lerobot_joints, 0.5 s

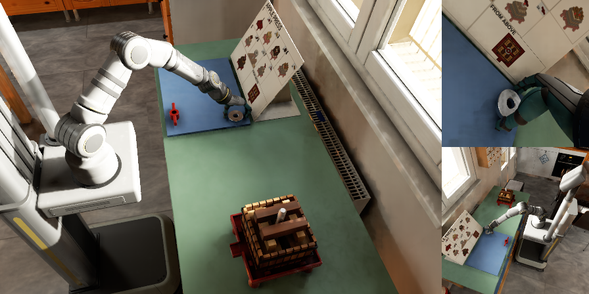R joints -41 49 -17 92 -39 12 72, 557 217 28, 0 0 -100, 100 -4 0, 71, tips 13 -2 105, 18 81 105, 3 81 106. Torso joints 535. Base. Camera 289 -677 987, 14 61 -78, 98 -22 1
{"j1.pos": -41.4, "j2.pos": 48.6, "j3.pos": -17.1, "j4.pos": 92.3, "j5.pos": -39.5, "j6.pos": 12.2, "j7.pos": 72.4, "grip.pos": 88, "thumb_x.pos": 12.6, "thumb_y.pos": -2.4, "thumb_z.pos": 104.6, "index_x.pos": 17.6, "index_y.pos": 80.9, "index_z.pos": 105.0, "middle_x.pos": 3.1, "middle_y.pos": 80.8, "middle_z.pos": 105.7, "t1.pos": 535.3, "forward.pos": 0.0, "left.pos": 0.0, "turn_left.pos": 0.0}

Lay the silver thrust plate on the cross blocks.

{"j1.pos": -41.7, "j2.pos": 49.1, "j3.pos": -17.6, "j4.pos": 92.2, "j5.pos": -39.5, "j6.pos": 11.8, "j7.pos": 72.8, "grip.pos": 71, "thumb_x.pos": 12.6, "thumb_y.pos": 5.6, "thumb_z.pos": 104.6, "index_x.pos": 17.6, "index_y.pos": 70.9, "index_z.pos": 106.0, "middle_x.pos": 3.1, "middle_y.pos": 72.8, "middle_z.pos": 105.7, "t1.pos": 535.3, "forward.pos": 0.0, "left.pos": -0.1, "turn_left.pos": 0.0}
